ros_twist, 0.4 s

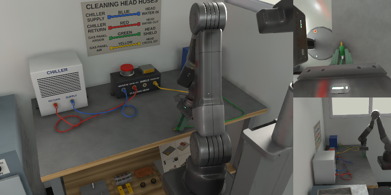R 358 -71 15, -2 37 -93, 100 5 0, 17. Base. Camera -444 474 802, 76 -35 -54, -42 -91 0

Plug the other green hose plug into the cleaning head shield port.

twist: {linear: {x: 0.005, y: 0.001, z: 0.028}, angular: {x: 0.00, y: 0.00, z: -0.01}}
gripper: {position: 0.000}
cmd_vel: {linear: {x: 0.000, y: 0.000}, angular: {z: 0.000}}
